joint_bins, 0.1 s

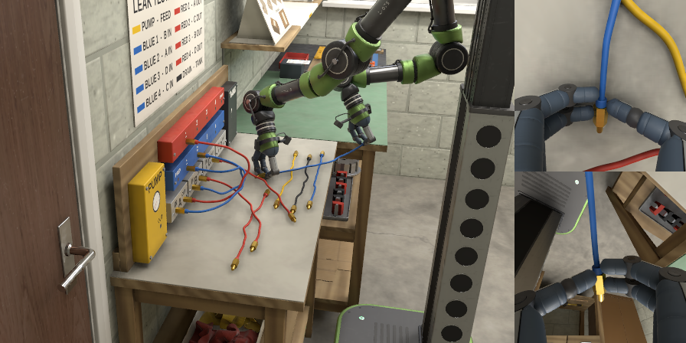R joints -11 -23 105 27 -113 76, 206 -180 922, -24 -26 -94, 59 -80 7, 5, tips 0 -12 128, 12 9 130, -12 11 130. L joints -27 29 35 -14 -98 -22, 498 34 860, 4 -5 -100, -63 78 -6, 9, tips 0 15 128, 12 -10 131, -12 -13 131. Torso joints 836. Base. Camera 191 1701 1614, 18 -90 -40, -98 -21 2

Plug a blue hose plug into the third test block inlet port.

128 128 128 128 128 128 0 128 128 128 128 128 128 128 128 128 128 125 136 128 123 127 0 128 127 127 128 129 127 128 129 127 128 128 128 128
